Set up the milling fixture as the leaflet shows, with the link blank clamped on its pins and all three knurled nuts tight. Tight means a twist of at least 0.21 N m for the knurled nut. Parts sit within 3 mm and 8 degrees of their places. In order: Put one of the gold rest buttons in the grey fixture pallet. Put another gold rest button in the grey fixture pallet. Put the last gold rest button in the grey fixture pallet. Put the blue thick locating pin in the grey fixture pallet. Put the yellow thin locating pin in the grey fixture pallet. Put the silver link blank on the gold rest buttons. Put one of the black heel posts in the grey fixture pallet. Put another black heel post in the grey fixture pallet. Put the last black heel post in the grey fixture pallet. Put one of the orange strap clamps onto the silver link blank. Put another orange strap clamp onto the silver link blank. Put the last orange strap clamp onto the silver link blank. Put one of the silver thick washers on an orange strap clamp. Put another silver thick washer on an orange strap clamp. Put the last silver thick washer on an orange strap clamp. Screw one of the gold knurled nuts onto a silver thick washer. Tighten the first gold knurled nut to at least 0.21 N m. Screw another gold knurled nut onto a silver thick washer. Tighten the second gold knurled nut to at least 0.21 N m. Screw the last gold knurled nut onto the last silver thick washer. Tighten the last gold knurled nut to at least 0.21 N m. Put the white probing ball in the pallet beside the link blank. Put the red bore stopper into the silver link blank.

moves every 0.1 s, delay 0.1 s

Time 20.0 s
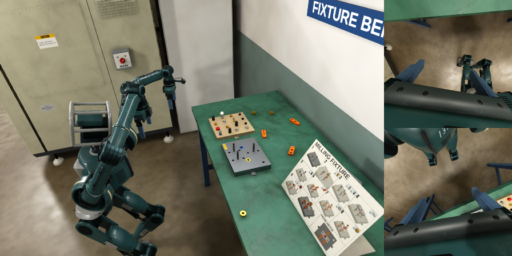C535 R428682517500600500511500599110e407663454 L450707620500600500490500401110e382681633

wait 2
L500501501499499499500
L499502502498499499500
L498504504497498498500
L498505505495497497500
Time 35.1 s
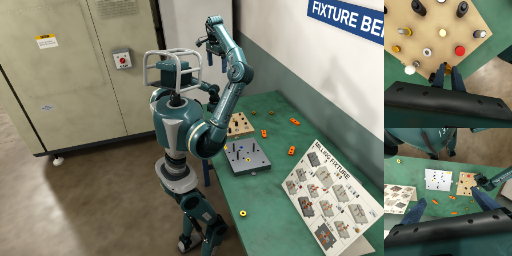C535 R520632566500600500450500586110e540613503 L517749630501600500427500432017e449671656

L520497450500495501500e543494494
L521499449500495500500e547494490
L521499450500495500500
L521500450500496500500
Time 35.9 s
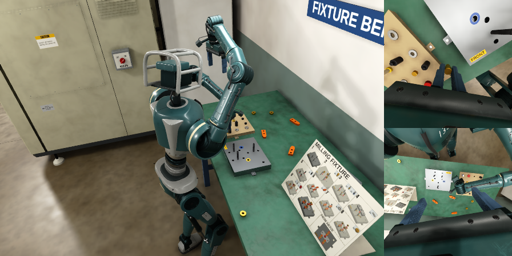C535 R520632566500600500450500586110e540613503 L534747588500600500437500423017e485669644

L522501448500496500500
L523501448499495500500
L521504451499495499500
L518508460500496499500e528506466
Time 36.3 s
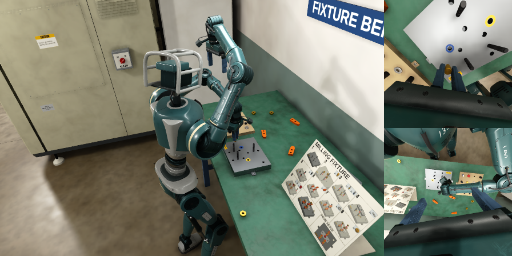C535 R520632566500600500450500586110e540614503 L543748567499600500442500419017e503670630

L511514476
L505517491
L500513500
L500505501
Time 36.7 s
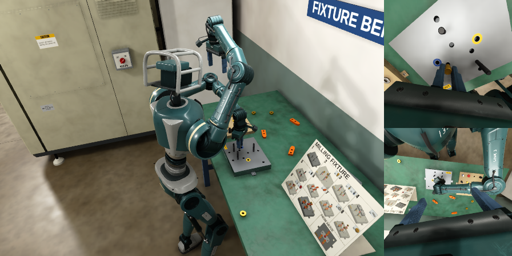C535 R520632566500600500450500586110e540613503 L546754558500600501444500417017e511674620

L500500501500499500500
hold
hold
L499501500
L498503500
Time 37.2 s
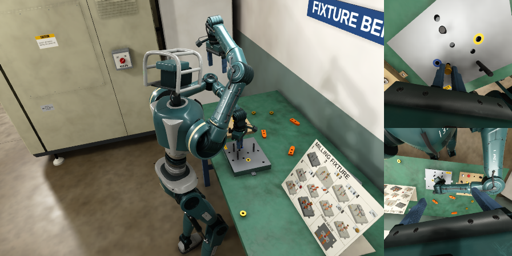C535 R520632566499600500450500586110e540613503 L546754558500600500445500417017e511675620

L499506500
L500507500
L500506500
hold
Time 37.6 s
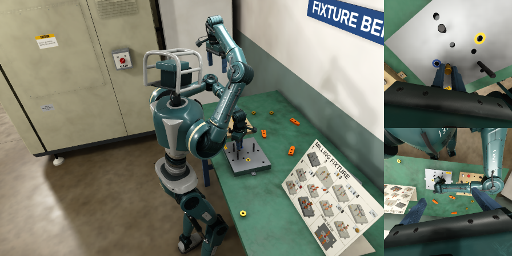C535 R520632566499600500450500586110e540613503 L546756558500600500445500417017e511676620

hold
hold
L499504500
L499508500
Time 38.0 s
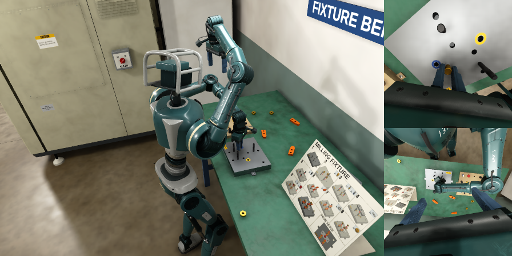C535 R520632566499600500450500586110e540613503 L546757558500600500445500417017e511676620

L499509500
L499507500500500500515
L499503500500500500510
hold
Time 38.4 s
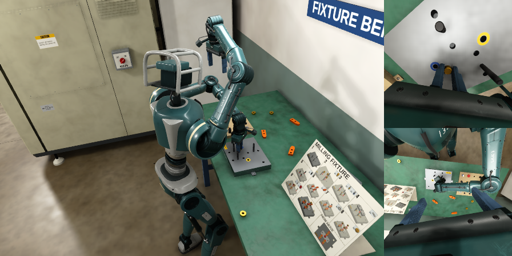C535 R520632566499600500450500586110e540613503 L546760558501600500445501417023e511678619

L500500500
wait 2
L501487500
L501473499
L501458499e497475503
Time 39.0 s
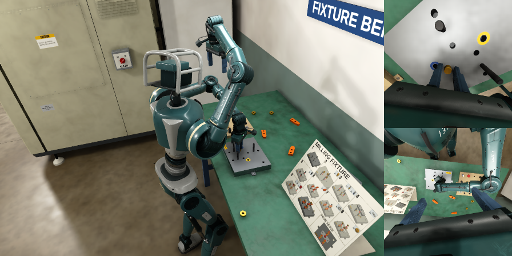C535 R520632566499600500450500586110e540613503 L546759558500600500445500417027e511678619

L499451501500500500505e494469505
L497448508
L495450518
L493460533
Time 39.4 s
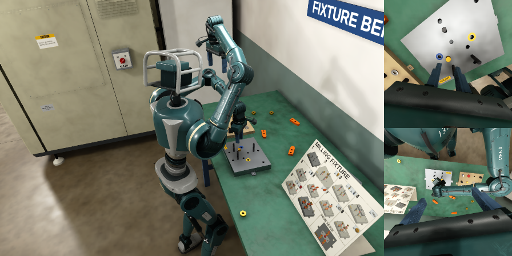C535 R520632566499600500450500586110e540613503 L545740559501600500445501417032e508666622

L491474546
L490487554e464494533
L489494556e462499532
L489498556e461501529
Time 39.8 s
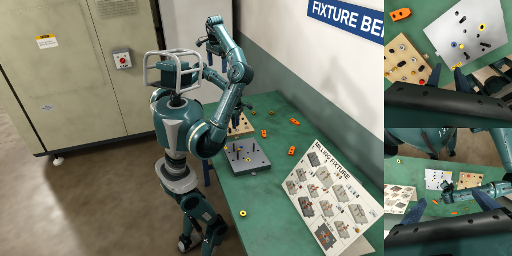C535 R520632566499600500450500586110e540613503 L542727576501600500445500417032e496661635

L489499555e462504525
L490500554e463504521
L490502554e464505518
L490509553e467508515
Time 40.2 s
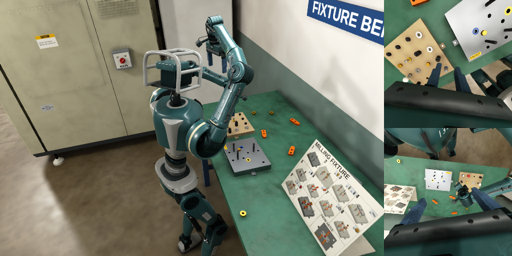C535 R520632566499600500450500586110e540613503 L538726599501600500445500417032e480662646

L491517550e472511512
L493532541
L495544528500501500500
L497550515
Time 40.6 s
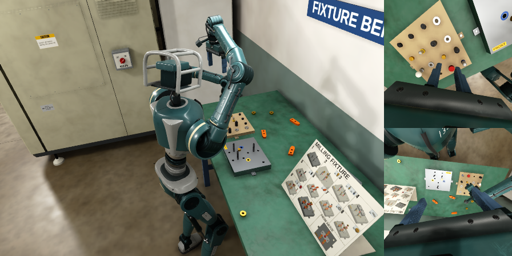C535 R520632566499600500450500586110e540613503 L535734620500600500445500417032e468667652

L499548506
L499539500
L499527499e504508499
L500513500
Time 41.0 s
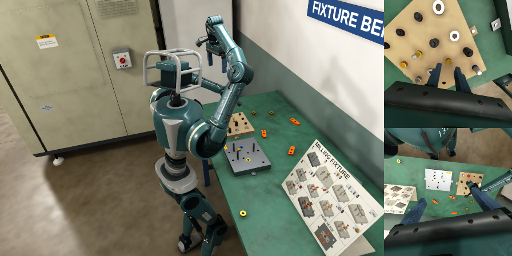C535 R520632566499600500450500586110e540613503 L534753623500600500444500417032e468676652

hold
L500500500
hold
L500501500
L499507499
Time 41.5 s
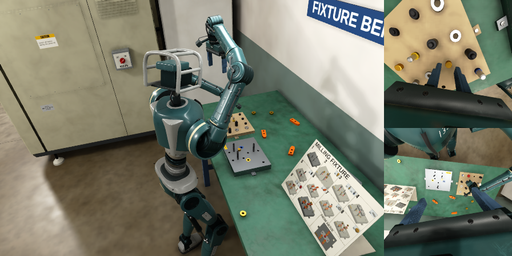C535 R520632566499600500450500586110e540613503 L534756624500600500444500417032e469676652

L499513499
L499512499
L500507499
L500506499
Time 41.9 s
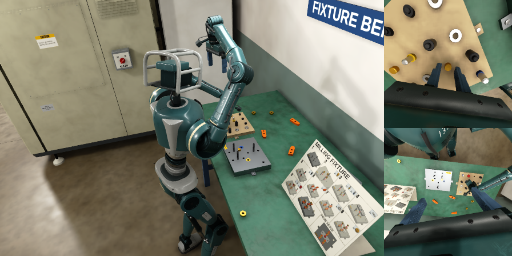C535 R520632566499600500450500586110e540613503 L534760623500600500444500417032e469678652

L499507500
L499505500
hold
hold
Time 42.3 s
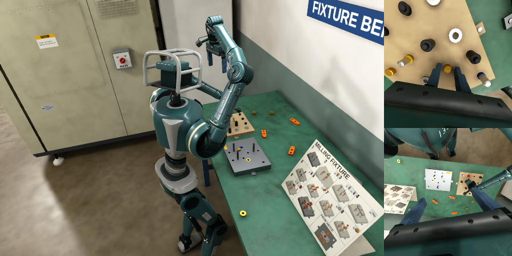C535 R520632566499600500450500586110e540613503 L534763623500600500444500417032e470680652

L500500500500500500468
hold
hold
hold
hold
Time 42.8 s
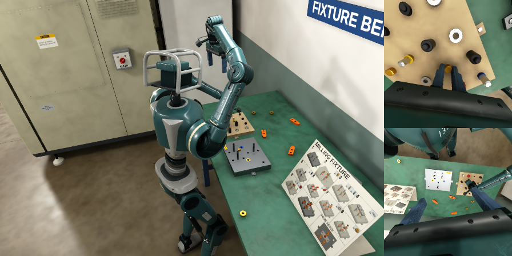C535 R520632566499600500450500586110e540613503 L534763623501600500444500417017e470680652

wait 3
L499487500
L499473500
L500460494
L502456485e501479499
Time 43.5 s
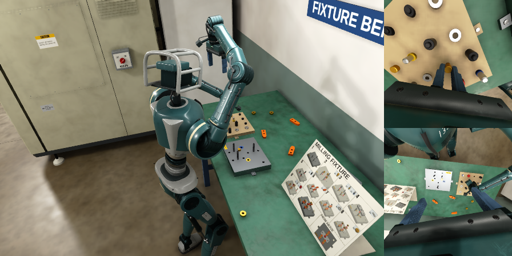C535 R520632566499600500450500586110e540613503 L533758623500600500444500417017e468677652

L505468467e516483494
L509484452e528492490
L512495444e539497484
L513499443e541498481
